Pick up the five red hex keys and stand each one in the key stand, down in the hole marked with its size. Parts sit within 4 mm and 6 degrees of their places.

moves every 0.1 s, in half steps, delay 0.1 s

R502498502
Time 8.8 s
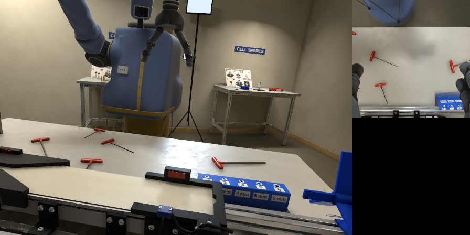C515 R488498466500600500598500479152t500408677i515590678m485590678e380410463

B499503500
B495510500
B489520500
B484530500
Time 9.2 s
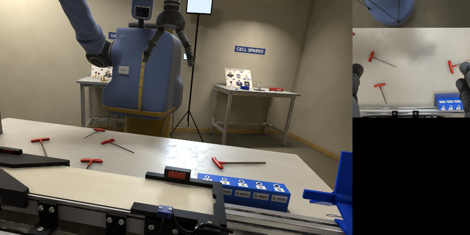C515 R491498466501600500598499479152t500408677i515590678m485590678e382410463

B480538500
B476546500
B473552500
B471555501
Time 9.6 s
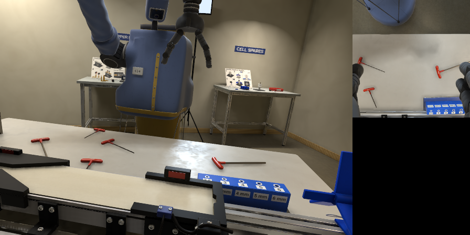C515 R511498472500600500598500479152t500408677i515590678m485590678e400410468

B469557501
B469558500
B470557500
B472553501
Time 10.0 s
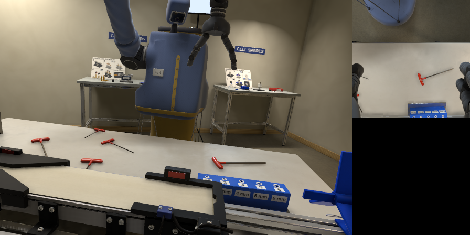C515 R538498480500600500598500479152t500408677i515590678m485590678e426410476

B475548501
B479540500
B483532500
B488523500
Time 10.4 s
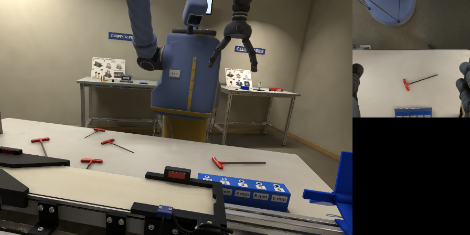C515 R560498486500600500598500480152t500408677i515590678m485590678e449410482

B493513500
hold
hold
hold
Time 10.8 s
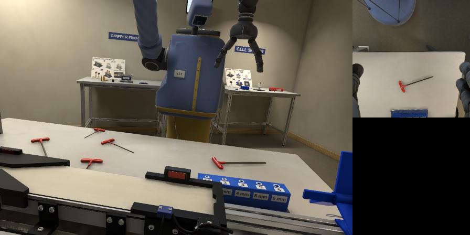C515 R565498487500600500598500480152t500408677i515590678m485590678e456410484

hold
hold
hold
hold
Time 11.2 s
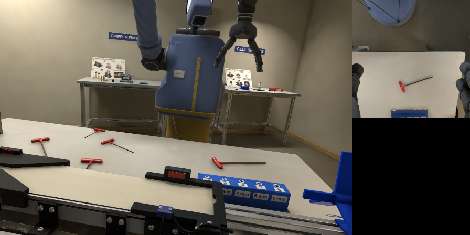C515 R565498488500600500598500480152t500408677i515590678m485590678e456410484

R499504496500494500500t500503500i500497500m500497500e495496503
R498510489500488500500t500512500i500489500m500489500e492486510
R497514487500484500500i500488500m500488500e489478520
R496516483500482500500t500510499i500489499m500489499e490472526
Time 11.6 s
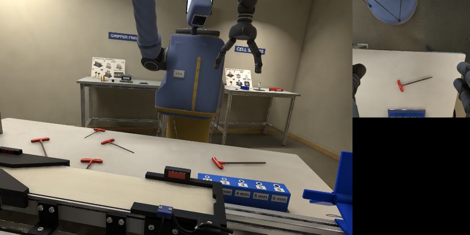C515 R564500486500600500599500486145t500415677i515583679m485583679e455408485

R495518478500480500500t500508499i500490499m500490499e490468528
R493520476500478500500t500507500i500489500m500489500e492468527
R493524474498476500500t500506500i500488500m500488500e493474523
R494526472498474498500t500506500i500495500m500495500e494490511
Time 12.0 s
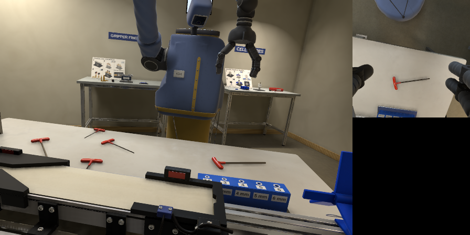C515 R562504481500600501600500502121t500426677i515570678m485570678e454401492

R490528471500472498500t500507500i500495500m500495500
R488530469500470500500t500503500i500499500m500499500
R489532467498468500500t500504501i500491500m500491500
R489532465498466500500t500500499i500499500m500499500
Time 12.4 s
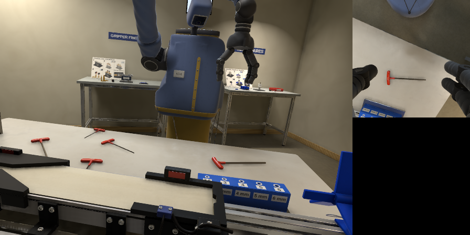C515 R560511474500600501597500524110t500432677i515564678m485564678e453400492

R487532464498466500500t500503500i500497500m500497500
R489534465500466500500i500503500m500503500e498510491
R489534465500464500500t500502500
R490534463498462500500
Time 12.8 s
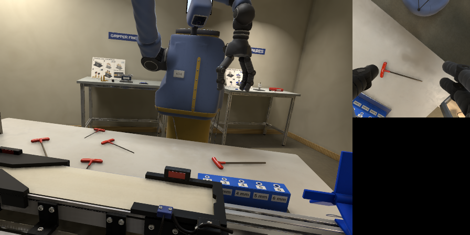C515 R557519465500600501587499549105t500434677i515562678m485562678e452403490

R490536463498464500500t500501500e495526476
R488536462498464500500e495528476
R486538460498462500500
R486536462498462500500
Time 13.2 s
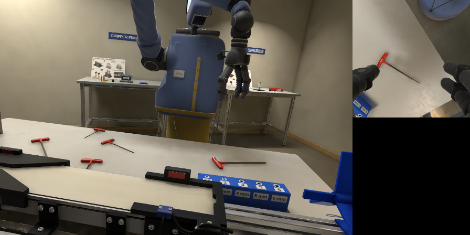C515 R554527457500600501570499571105t500435677i515563678m485563678e452407487

R488536462498464502500
R488536461498464502500
R488538461500464500500
R488538462500464500500
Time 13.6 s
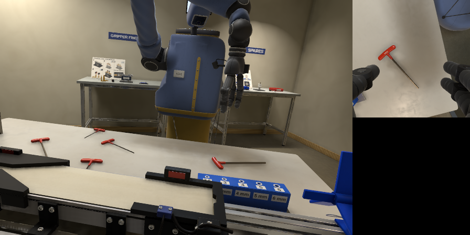C515 R550536448500600501547500588105t500435677i515563678m485563678e453410484

R487536464498466500500e508510492
R489532467498466500500
R489528467498468500500
R491530467498470500500
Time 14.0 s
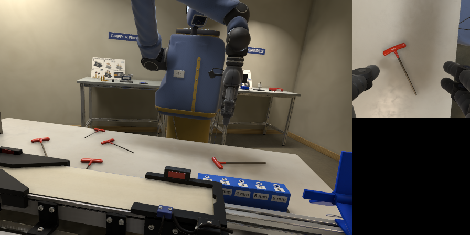C515 R547544440500600501522499598105t500435677i515563678m485563678e455412482

R490530471498472500500
R490526471498472500500
R492522474498474500500
R495522476500476500500
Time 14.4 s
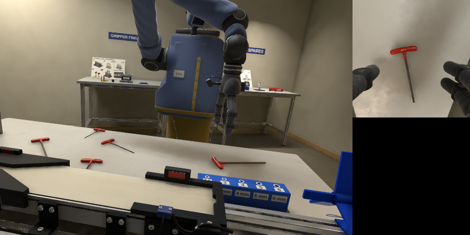C515 R545550433500600500500500600105t500435677i515563678m485563678e456415480

R497522479500480500500
R496518481498482500500
R495514485498484500500
R494510489498486500500
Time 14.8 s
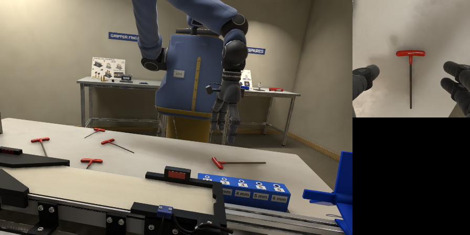C515 R544555428500600501485500599105t500435677i515563678m485563678e458417478

R497504493
Re508500500
hold
hold
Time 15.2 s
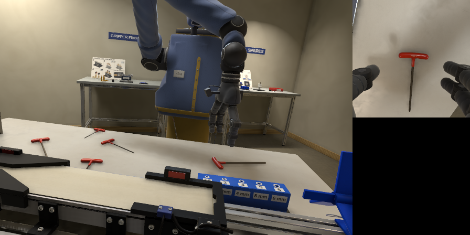C515 R543556426500600500480500598105t500435677i515563678m485563678e458418478

hold
hold
R503498503
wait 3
R502512502t500505500i500495500m500495500
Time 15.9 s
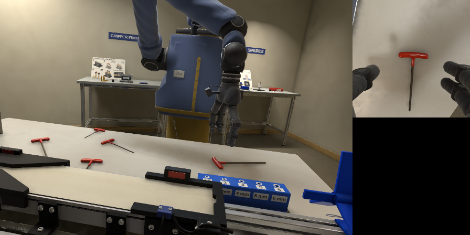C515 R543556426500600500480500598105t500435677i515563678m485563678e458417478

R502528502500500498500
R500542502501500494500t500505500i500495500m500495500
R498550502501500494500i500497500m500497500e484538478
R497556503501500494500e489540477
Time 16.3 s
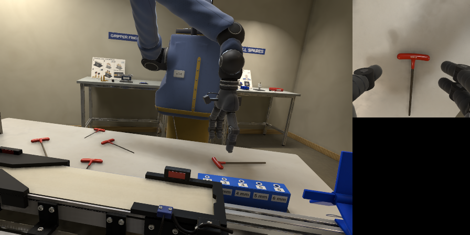C515 R543563426503600501480500598096t500440677i515558678m485558678e456422476

R497552503501500494500t500502500
R497544503501500494500t500503500i500496500m500496500
R498532502499500496500t500501500i500499500m500499500
R500516502t500503500i500496500m500496500
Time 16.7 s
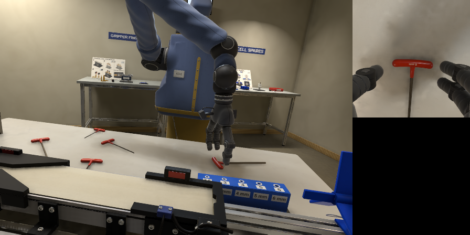C515 R542575427507600502480499598091t500442677i515556678m485556678e453429471

Rt500499500i500501500m500501500
R502498500
Rt500499500
hold
hold
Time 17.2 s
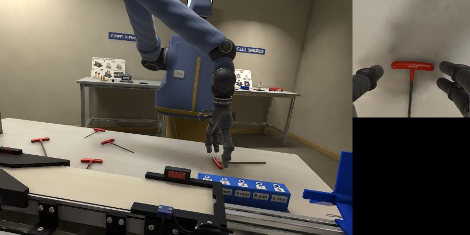C515 R542576427507600501480500598091t500442677i515556678m485556678e452431471

R502502500
R500506500
R500510502
R500512502
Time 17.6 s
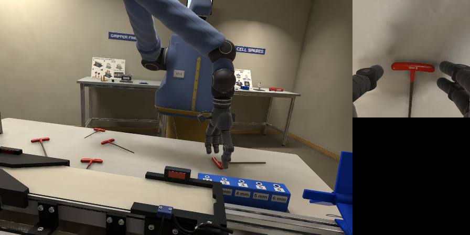C515 R542577427507600501480500598092t500442677i515556678m485556678e452432470

R502514502502498498500
R502512500
R502510500500500500500
R502508502
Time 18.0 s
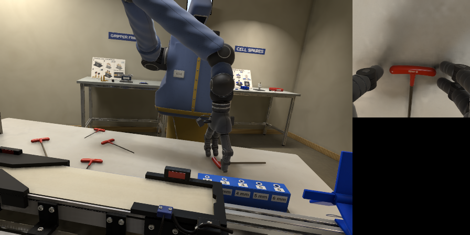C515 R542580427508600503479499598092t500442677i515556678m485556678e452434469

R502504502
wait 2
R502502502
R503504503
Ri500501501
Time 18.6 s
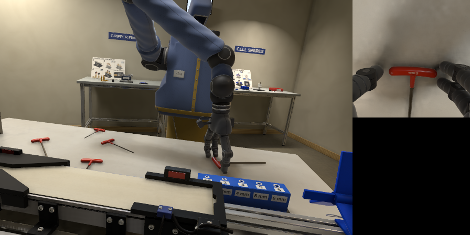C515 R542581427508600503480499598092t500442677i515556678m485556678e452435469

hold
hold
Rt500505500i500495500m500495500
hold
Ri500495500m500495500
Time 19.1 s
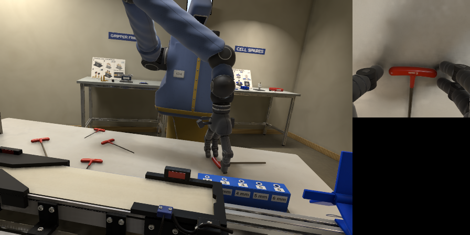C515 R542581427507600503479498598091t500443677i515556678m485556678e453435469

R502502500t500505500i500494500m500495500
Rt500505500m500495500
Rt500505500m500495500
Rt500505500i500494501m500495500
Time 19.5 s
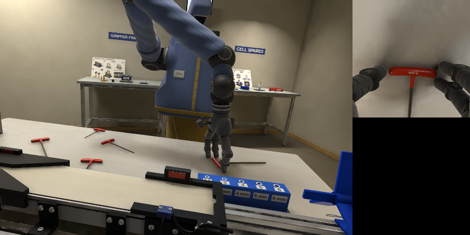C515 R542581427508600503480499598081t500448677i515554677m485549678e453435469

Rt500505500m500495500
Rt500505500m500495500
Rt500499500m500499500
Rm500501500
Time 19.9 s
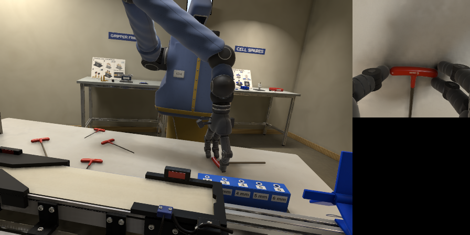C515 R542581427508600503480499598074t500452677i515553678m485545678e453435469

hold
Rt500505500i500496500m500496500
Rt500516498i500489500m500488499
Rt500525495i500481498m500481497
Rt500523494i500480498m500483496
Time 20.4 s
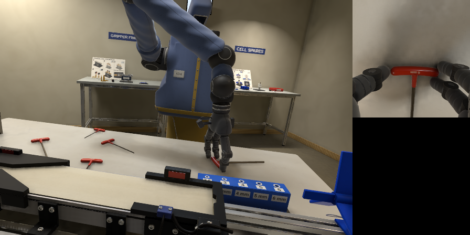C515 R542581427507600503480499598069t500456677i515552678m485541678e453435469

Rt500518496i500477498m500488498
Rt500513498i500486499m500492500
Rt500505501m500495501
Rt500502501i500500501m500496501
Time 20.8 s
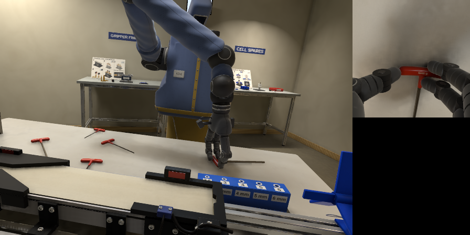C515 R542581426508600503480499598037t500472673i515534676m485528676e452435469

Rt500500501i500504501m500499501
Ri500502500
R503502503t500500499i500500499m500500499
R503500503t500499500i500501500m500502500
Rt500497499i500503500m500503499
R502498502t500496500i500504500m500505500
R501496504t500489501i500510501m500512501
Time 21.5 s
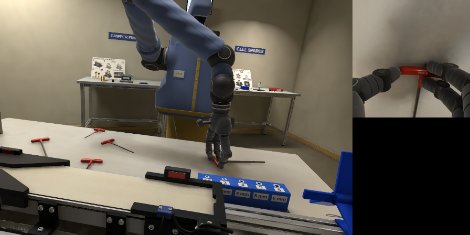C515 R542581426508600502480499598039t500470674i515535676m485528676e452435469

Rt500480502i500521501m500524501
Rt500480502i500520501m500525501
R502498500i500514501m500519501
Rt500493500i500508500m500512500
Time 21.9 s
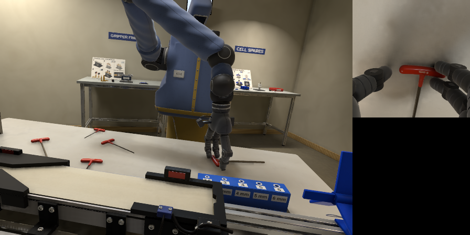C515 R542581427508600502479499598074t500453676i515552678m485547677e452435469

R502496500t500497500m500507500
R502494502i500503500m500504500
R502492502i500501500m500500501
R502490502i500497500m500495500
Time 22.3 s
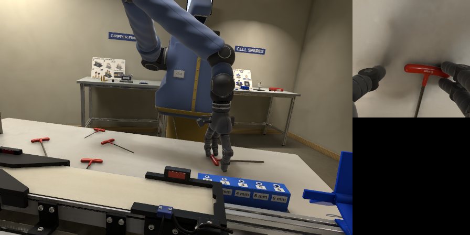C515 R542580427508600502480499598091t500446676i515559678m485559678e452434469

Ri500494500m500494500
R502496500m500495500
Re506500499
hold
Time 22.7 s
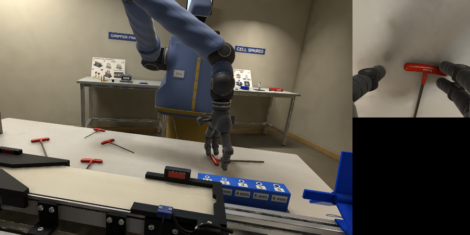C515 R542579427508600502479500598086t500446676i515555678m485554678e452434469

hold
R509494506500502502500
R518492512500504502500
R527488518499504504500i500499500
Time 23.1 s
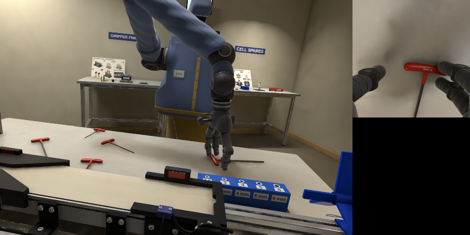C515 R542579427508600502480499598085t500446676i515554678m485553678e453433470

R531486519499504506500
R535486520499506506500
R534486522499508506500
R534486522499506506500
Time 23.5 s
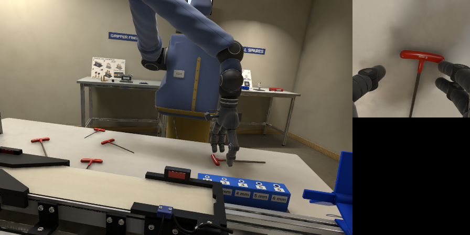C515 R548576431504600501484500599085t500446676i515553678m485553678e459431470

R533486519499506506500
R529488517499504504500
R521492515500504502500
R510494508500502502500
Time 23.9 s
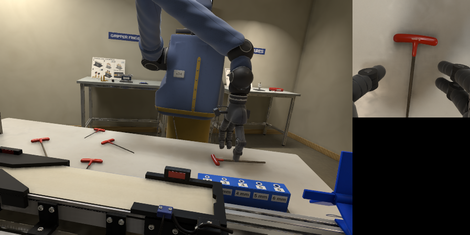C515 R555574435501600500488500599085t500446676i515553678m485553678e467430471

hold
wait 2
Rt500498501i500502501m500502501
Rt500489503i500511502m500511502
Rt500479503i500521502m500524502
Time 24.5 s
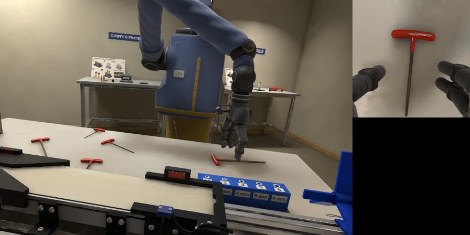C515 R556573436500600500489500599086t500445677i515553678m485554678e468429471

Rt500469500i500532500m500527501
Rt500474498i500523499m500526498
Ri500517498m500517498
Rt500492498m500509498
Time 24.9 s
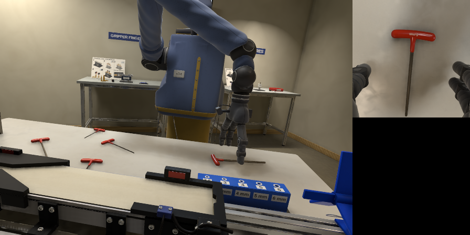C515 R556573436500600500489500599145t500416678i515583680m485582680e468429471

hold
hold
Rt500509500i500492500m500492500
R502500502t500513500i500488500m500488500
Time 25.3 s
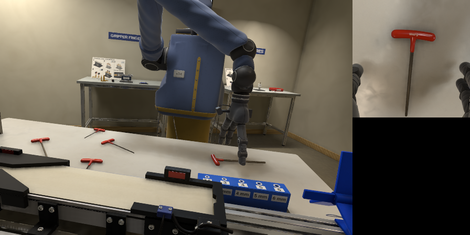C515 R556573436500600500489500599152t500408676i515590678m485590678e468429471

Rt500512500m500489500
Rt500509499i500490499m500490499
R500498500t500507500i500490500m500490500
Rt500506500i500489500m500489500
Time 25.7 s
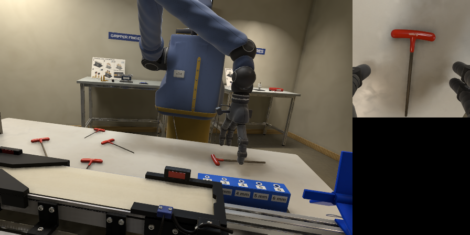C515 R556573436500600500489500599133t500422677i515577679m485577679e468430471

Rt500506500i500489500m500489500
Rt500506500i500489500m500489500
Rt500507500i500489500m500489500
Rt500508500i500489500m500489500
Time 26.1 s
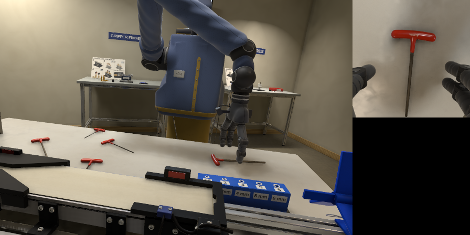C515 R556573436500600500489500599112t500430677i515564678m485564678e468430471

Rt500508500i500489500m500489500
Rt500509500i500489499m500488499
Rt500509500i500488494m500488494
Rt500509500i500488489m500488489
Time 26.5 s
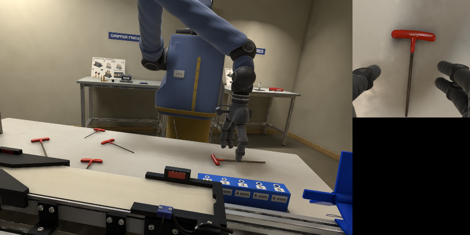C515 R556573436500600500489500599090t500439677i515551678m485551678e468430471

Rt500509500i500487483m500487483
Rt500509498i500489487m500489487
Rt500511490i500490492m500490492
Rt500512486i500490498m500490498
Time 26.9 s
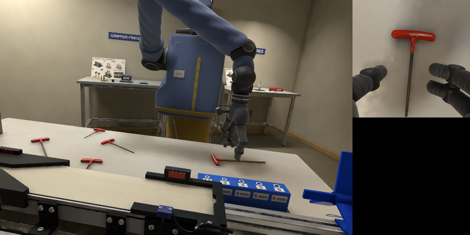C515 R556573436500600500489500599062t500450677i515534662m485534662e468430471

Rt500512484i500489499m500489499
Rt500511490i500495500m500495500
Rt500509495i500495500m500495500
Rt500507499
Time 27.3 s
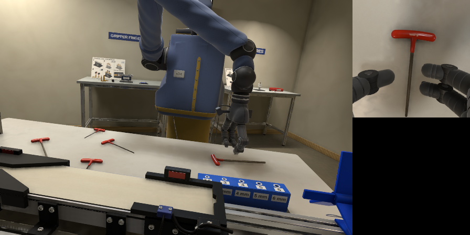C515 R556573436500600500489500599036t500465660i515523660m485523660e468430471

Rt500506500
Rt500506500
Rt500503499i500499499
Rt500506498i500496498m500496498
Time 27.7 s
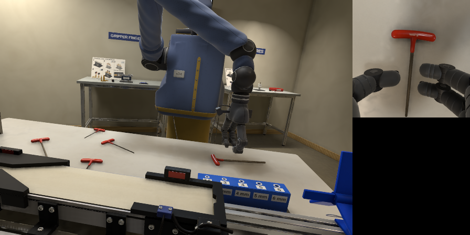C515 R556573436500600500489500599025t500473659i515521660m485521660e468430471

Rt500501500i500499500m500499500
Rt500504499i500497499m500497499
Rt500501501i500502501m500502501
hold
R502500502
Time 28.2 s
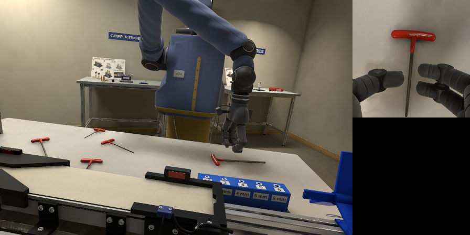C515 R556573436500600500489500599019t500478658i515519659m485519660e468430471

hold
R502500500
Re506500501
R502500502
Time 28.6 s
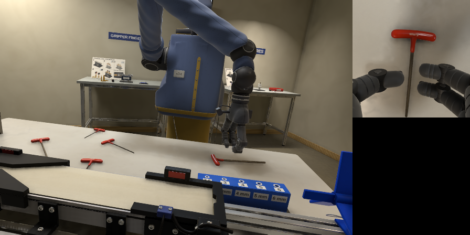C515 R556574435500600500489500599020t500478658i515520660m485520660e468430471

hold
hold
R502498500
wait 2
R500500502
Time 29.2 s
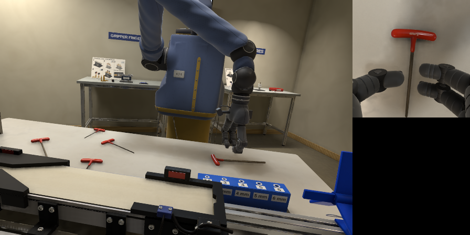C515 R557574436500600500489500599020t500478658i515521660m485520660e469429471

hold
hold
R502500502
hold
hold
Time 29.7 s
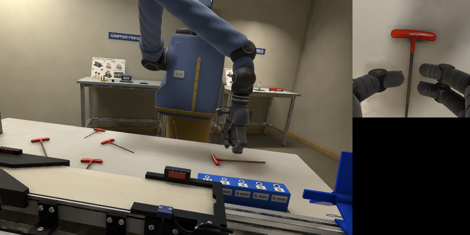C515 R556574436500600500489500599020t500478658i515521660m485520660e469430471

R500500500
hold
R502500502
R502500502
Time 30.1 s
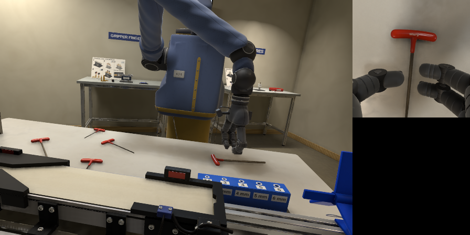C515 R556575436500600500489500599020t500478658i515521660m485520660e469430471

hold
hold
R502500502
hold
R502500502
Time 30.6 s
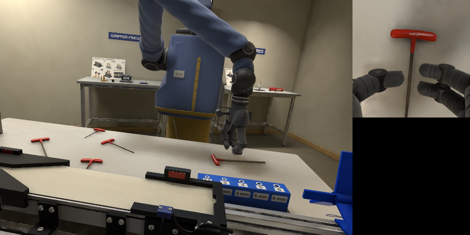C515 R556575436500600500489500599020t500478658i515521660m485520660e469430471

R500500502
hold
R500500500
hold
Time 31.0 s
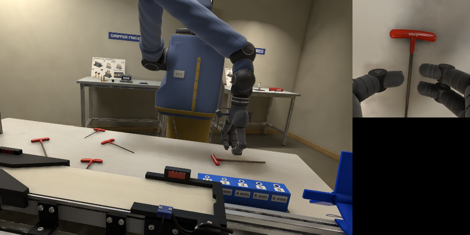C515 R556576436500600500489500599020t500478658i515521660m485520660e469430471

R502500500
hold
R502500502
R502500502
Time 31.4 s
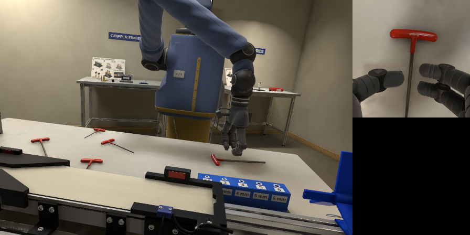C515 R556576436500600500489500599020t500478658i515521660m485520660e469431471

hold
R500500500
hold
hold
